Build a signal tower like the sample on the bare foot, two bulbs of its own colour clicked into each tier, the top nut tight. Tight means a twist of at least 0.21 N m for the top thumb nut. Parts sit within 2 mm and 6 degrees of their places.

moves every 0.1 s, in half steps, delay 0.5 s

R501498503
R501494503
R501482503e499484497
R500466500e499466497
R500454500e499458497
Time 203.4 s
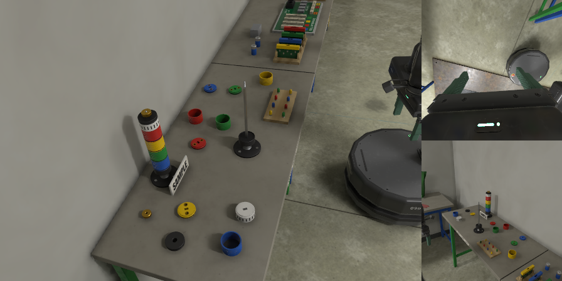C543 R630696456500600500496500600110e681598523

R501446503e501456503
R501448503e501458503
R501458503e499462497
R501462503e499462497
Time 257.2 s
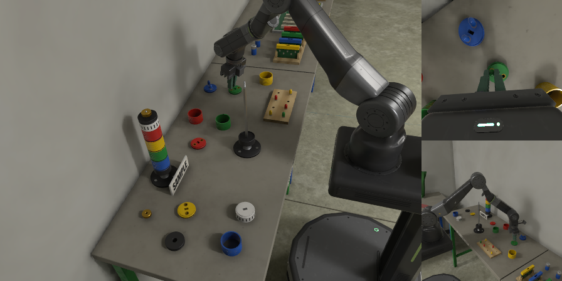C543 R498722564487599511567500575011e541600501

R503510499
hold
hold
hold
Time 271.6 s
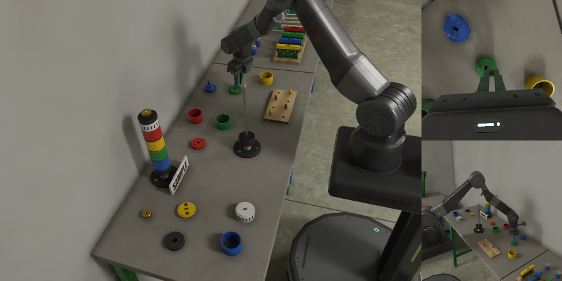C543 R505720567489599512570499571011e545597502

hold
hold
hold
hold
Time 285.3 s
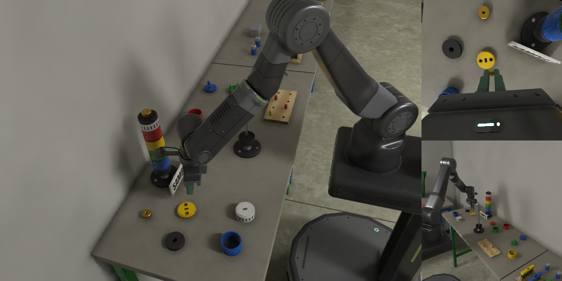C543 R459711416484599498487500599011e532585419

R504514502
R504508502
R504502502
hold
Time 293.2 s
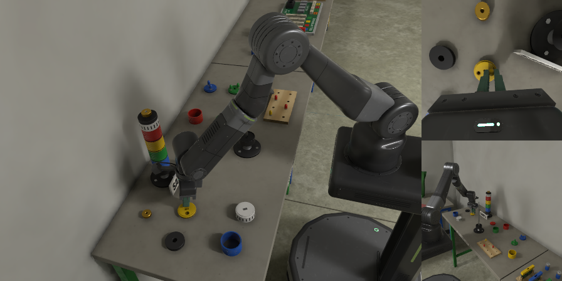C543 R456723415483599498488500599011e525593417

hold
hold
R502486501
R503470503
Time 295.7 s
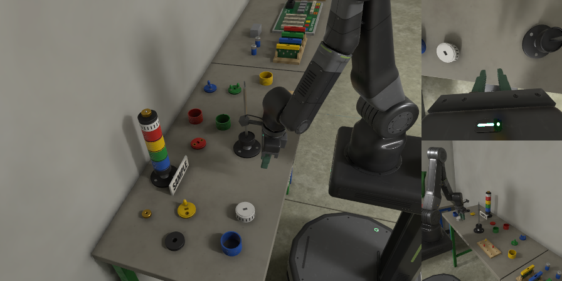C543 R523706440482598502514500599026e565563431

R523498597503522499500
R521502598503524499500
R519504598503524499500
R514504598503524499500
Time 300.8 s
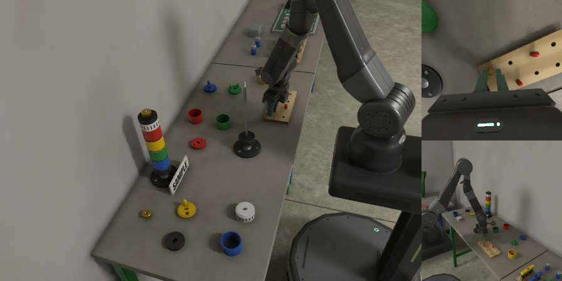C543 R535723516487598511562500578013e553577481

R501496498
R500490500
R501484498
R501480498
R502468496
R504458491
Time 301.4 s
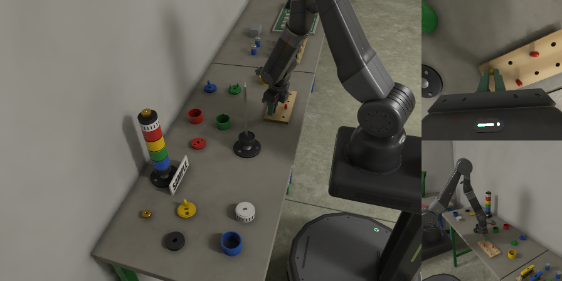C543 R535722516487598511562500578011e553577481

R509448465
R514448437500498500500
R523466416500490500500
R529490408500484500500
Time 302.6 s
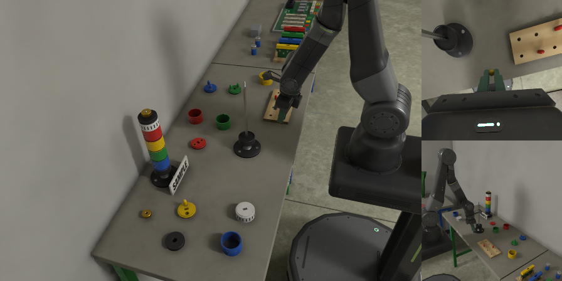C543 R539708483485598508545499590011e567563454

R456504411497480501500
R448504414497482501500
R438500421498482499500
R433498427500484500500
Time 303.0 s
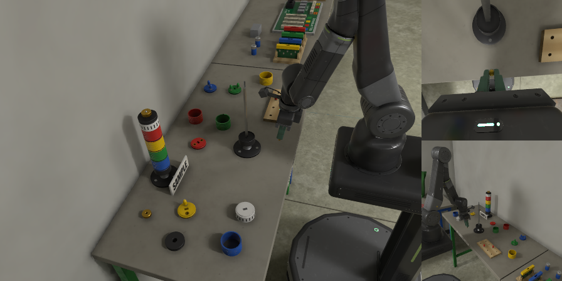C543 R534707461484598506528499596011e567561441

R426498435500486500500
R421496442497486501500
R419498445497488501500
R420500448500488500500
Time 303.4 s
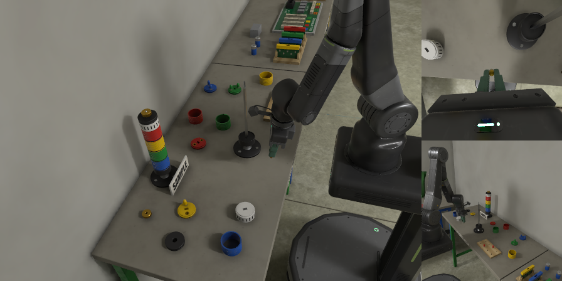C543 R523707443483599503514500599011e564563431

R418502449500488500500
R415502450499488502500
R414500456499488502500
R414500463500488500500
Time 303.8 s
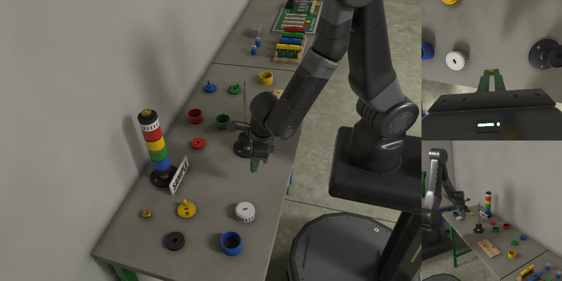C543 R506707429483599501504500600011e558566425

R410502465500488500500
R407504468499490502500
R411510470
R420518469499498502500
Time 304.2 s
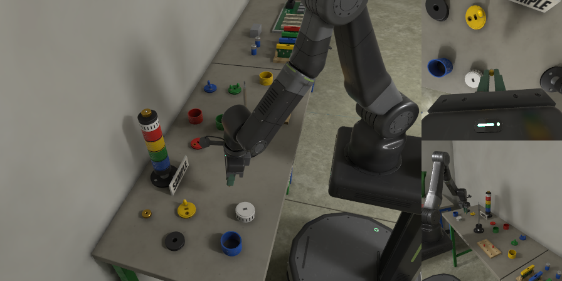C543 R487707418483599499494500600011e549572420

R442524477
R466526487
R485526494
R498526499
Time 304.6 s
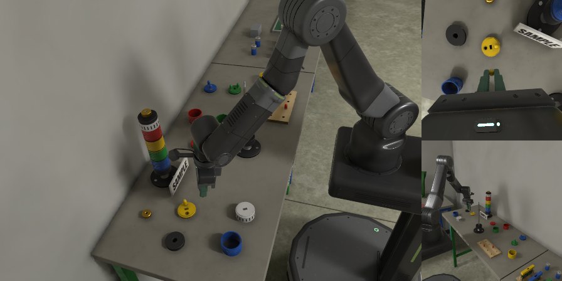C543 R467709411483599498488500599011e537581416

R504522502
R504520502
R504514502
R504508502
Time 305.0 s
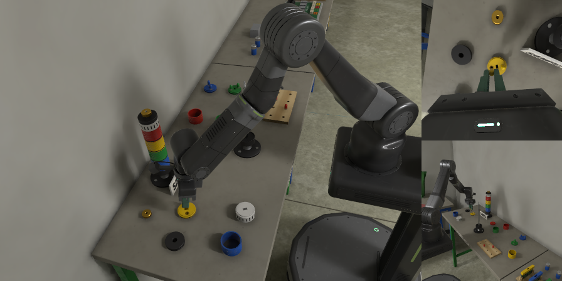C543 R457715407483598498487500599011e530589413

hold
hold
R502498501
hold
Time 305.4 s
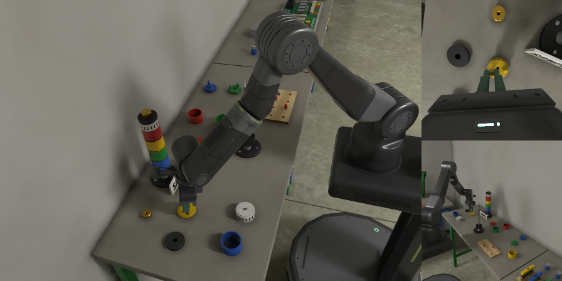C543 R457720407483598498487500599011e528591412

hold
hold
R504498502
R503498503
R503496503
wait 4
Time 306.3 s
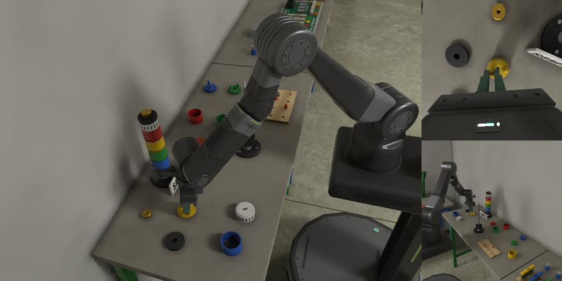C543 R458720407483598498487500599011e527591412

hold
hold
hold
hold
R503500499
R504500500
R504500500
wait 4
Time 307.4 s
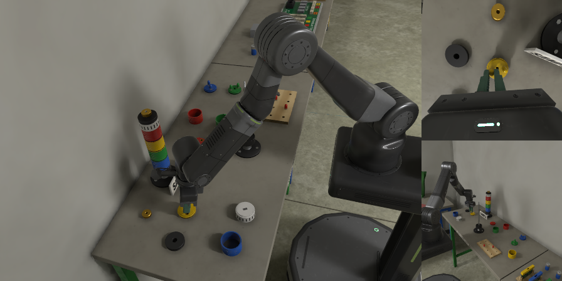C543 R458720407483598498487500599011e528591412

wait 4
R502500501
R503502499
R503502499
R502502501
R502502501
R502502501
R502502501
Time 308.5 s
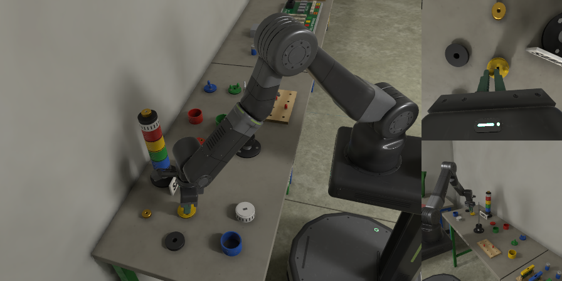C543 R458721407483598498487500599011e527591412

hold
hold
hold
hold
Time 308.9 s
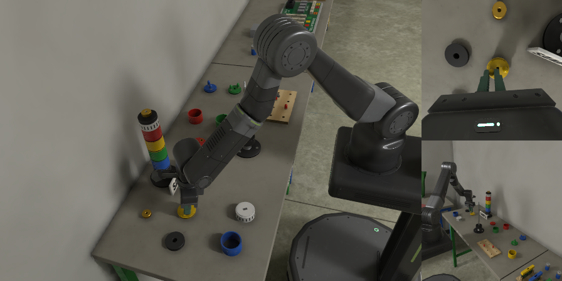C543 R458721407483598498487500599011e527592412

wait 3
R502502501
R502504501
R502506501
R502508501
R502510501
R502510501
R502510501
R502510501
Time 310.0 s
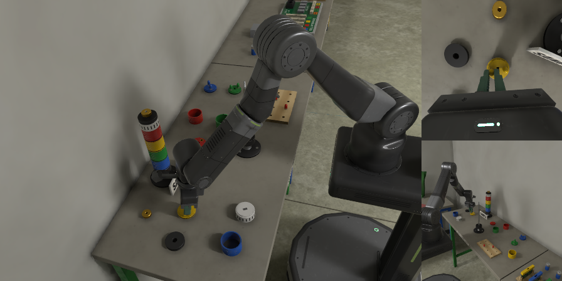C543 R458722407482598498487500599011e527592412

hold
hold
hold
hold
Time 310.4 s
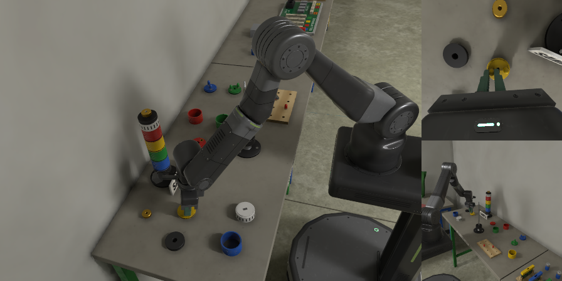C543 R458723406482598498487500599011e526593412

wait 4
R503506503
R503502503
R504498502
R504494502
R504492502
R502492501
hold
hold
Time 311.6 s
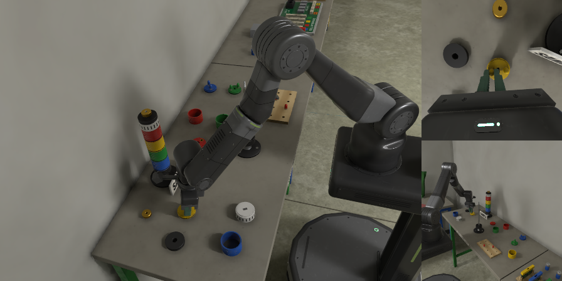C543 R458723406482598498487500599011e526593412

hold
hold
hold
R501500503
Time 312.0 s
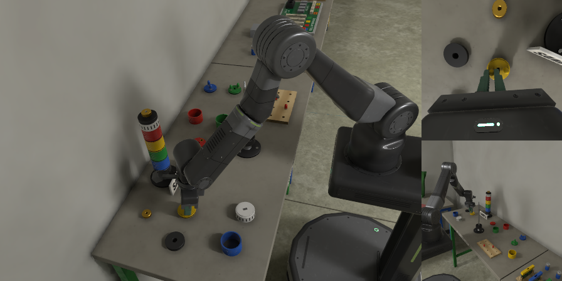C543 R458722407483598498487500599011e527592412

R501502503
R502502501
R502500501500500500514
R502500501500500500508
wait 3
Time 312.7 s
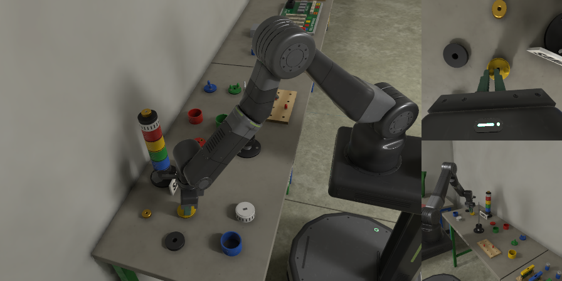C543 R458722407483598498487500599011e526593412

hold
hold
hold
R504486502
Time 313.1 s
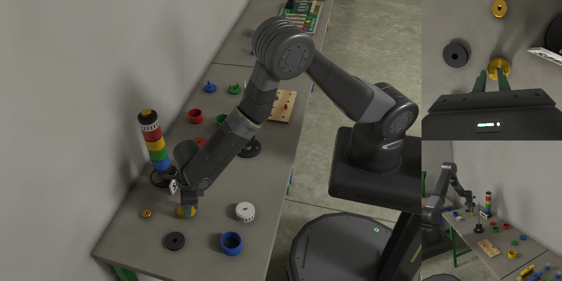C543 R458723407483598498487500599019e526593412

R505472504500500500504
R511456514
R523446527
R545450541
R568464549500502500505
R583476540500506500500
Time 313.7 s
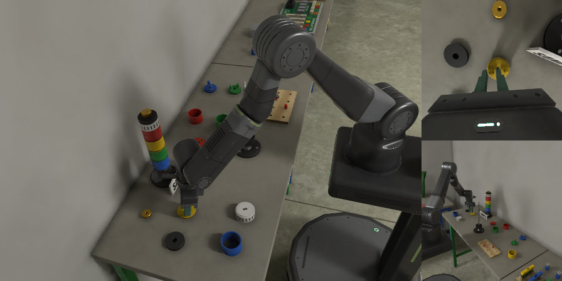C543 R458720407483598498487500599019e528591412

R591480526500508500497
R592484520500508500500
R592488520500510500500
R594494525501512498507
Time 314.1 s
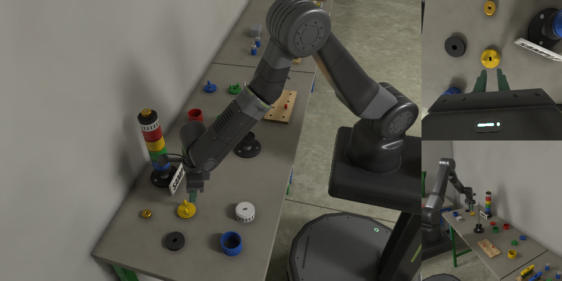C543 R467710415483598498488500599024e537581418

R594498534501512498500
R591500542500512500500
R586500548500512500500
R584502554500512500500
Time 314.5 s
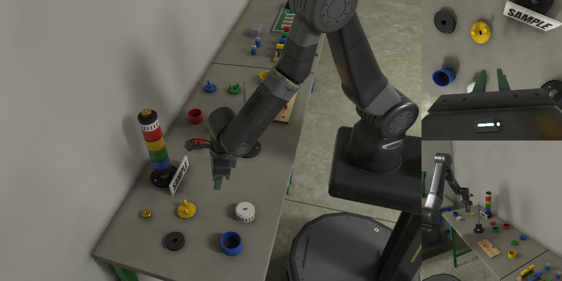C543 R487707420482598499495500600024e549572421

R581504559500512500500
R577502564500514500500
R571502568500514500504
R564500574501516498500
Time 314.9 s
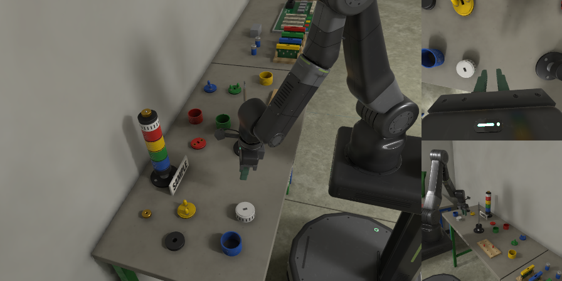C543 R507707429482598501504500600021e558566425

R557498579501516498497
R546498585500518500500
R534498591500520500500
R524500595501522498508
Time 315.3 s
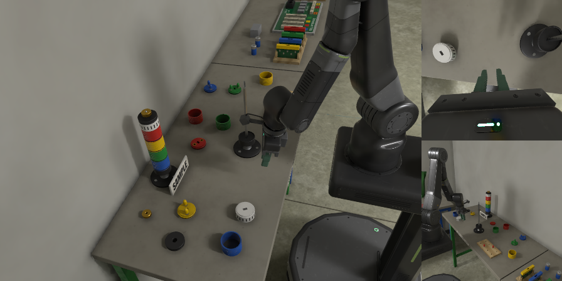C543 R526708445482598502515500599025e564563431

R517500597503524499500
R516500599503524499500
R520500600503524499500
R522502601502524501500
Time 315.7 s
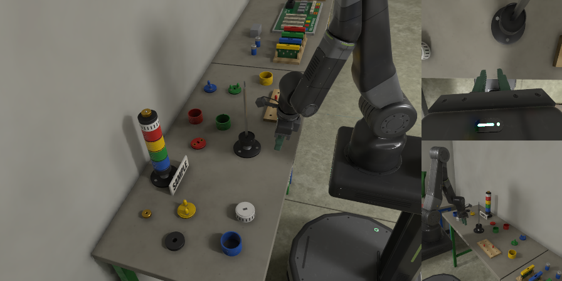C543 R534707461483598504527501596024e567562441

R520504600500522500500
R517504601501524498500
R514504602503526499500
R513506600503522499500
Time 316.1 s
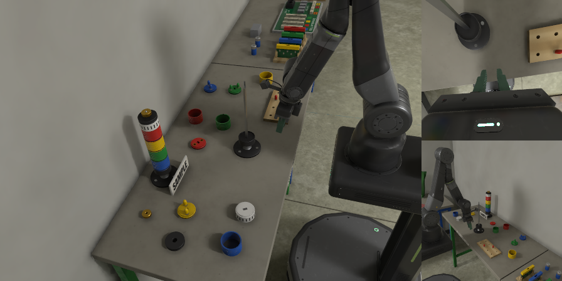C543 R539708482484599507544500590023e567563453

R514510593503518499504
R522520579
R532528562
R528526541
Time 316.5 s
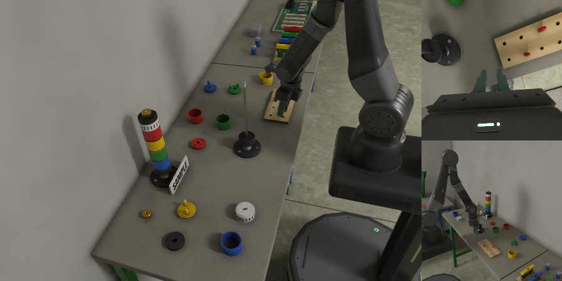C543 R543709507486598510562501579023e567565467

R520518524500500500497
R509508510
R504502502
R501500498502500501507
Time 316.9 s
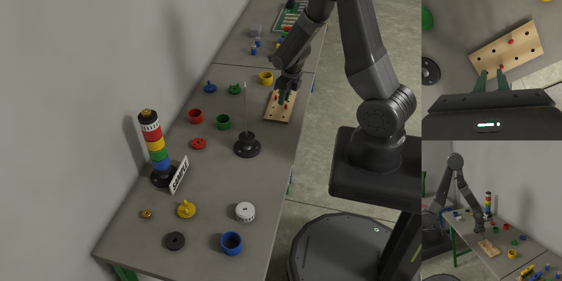C543 R548713521487598512566500575027e566570480

hold
R501498498
hold
hold
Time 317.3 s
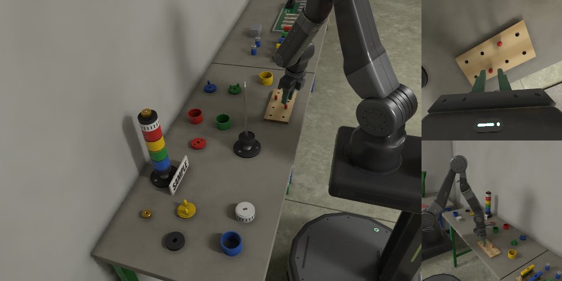C543 R551716525487598511566500575023e566572484

hold
hold
hold
R498500495
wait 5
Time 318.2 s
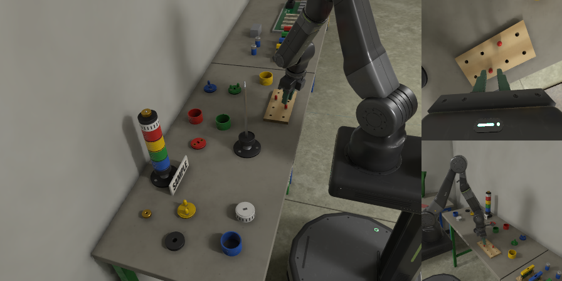C543 R550716525486598512566500575024e566572484

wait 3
R501502498
R501508498499500497503
R502514496
R502518496500500500497
R502522496
R501522498500500500492
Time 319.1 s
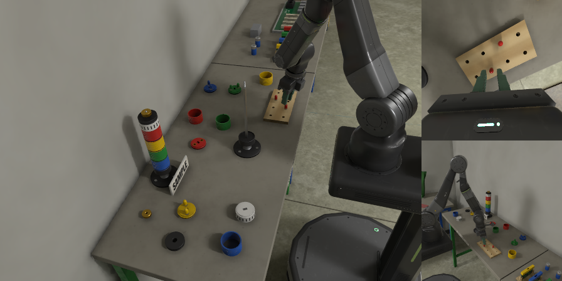C543 R550716524486598512566500575024e566572484

R501516498
R501508498
R501502498
hold
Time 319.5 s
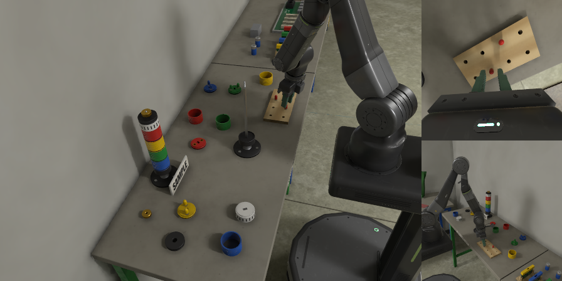C543 R550720524487599511566500575020e563575487

R501500498500500500481
hold
hold
hold
